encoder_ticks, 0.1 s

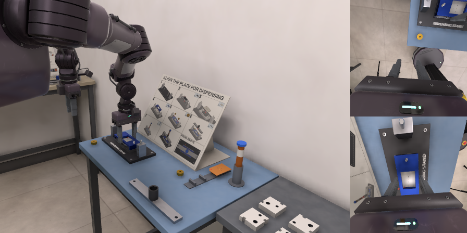R joints 77 -5 -118 43 -61 10 -102, 555 -14 45, 0 0 -100, -91 42 0, 53. L joints 103 37 -127 102 -59 4 128, 466 192 152, 0 0 -100, -41 -91 0, 40. Torso joints 889. Base. Camera -319 -656 565, 84 41 -36, 45 -89 4
2919,1994,702,2536,1350,2157,893,53,3217,2465,599,3205,1377,2094,3508,40,889,0,0,2048

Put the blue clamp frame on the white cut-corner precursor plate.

2917,1994,701,2535,1351,2155,894,64,3217,2465,599,3205,1377,2094,3508,40,889,0,0,2048
